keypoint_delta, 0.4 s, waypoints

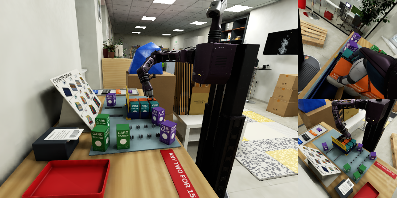R 27 284 895, 20 98 -1, 20 -6 -98, 35, tips 13 7 104, 13 70 105, 5 38 53, -8 35 47, -18 35 43. Base. Camera 386, 1 30 95, 100 -4 0

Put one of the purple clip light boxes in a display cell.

R498479504499500505501499496t500500500i500500500m500500500r500500500l501499500 B500500500
